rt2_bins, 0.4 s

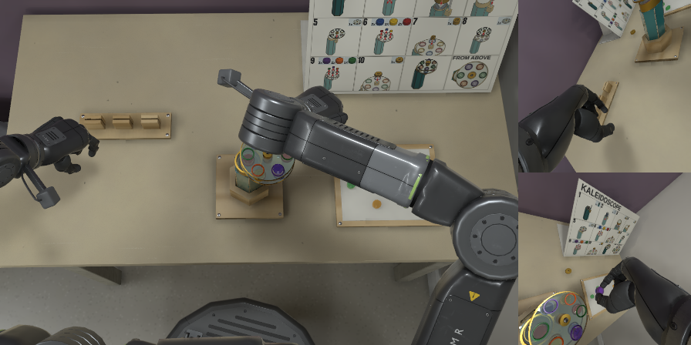R 498 -15 249, -6 -7 -100, 87 -50 -2, 5, tips 16 32 124, 16 59 125, 6 45 63, -10 43 56, -22 42 50. L 379 385 130, 0 1 -100, -90 44 1, 13, tips 15 -27 125, 15 -67 125, 7 -44 74, -10 -40 66, -21 -39 60. Base. Camera 139 -16 1091, 30 7 -95, 25 -97 1

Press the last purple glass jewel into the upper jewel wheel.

0 116 176 125 126 128 122 255 128 128 128 128 128 128 128 128 128 128 128 128 128 128 128 128 128 128 128 128 128 221 128 128 128 128 128 128 128 128 128 128 128 128 128 128 128 128 128 128
